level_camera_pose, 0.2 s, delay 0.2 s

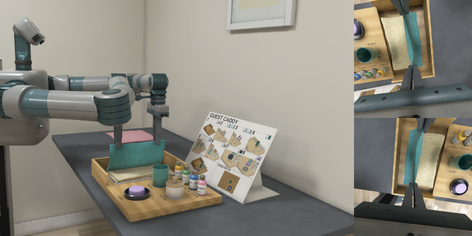R -232 374 1364, -1 100 1, 47 2 -88, 4. L -77 373 1446, -1 100 1, -47 -2 88, 4. Base. Camera 1324, 1 18 98, 100 -3 0
R442593591499600501547502412004 L481593612499600501453498588004 B500500500

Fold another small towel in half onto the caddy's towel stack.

R446599584498600505546505412000 L485598604498600504453495588000
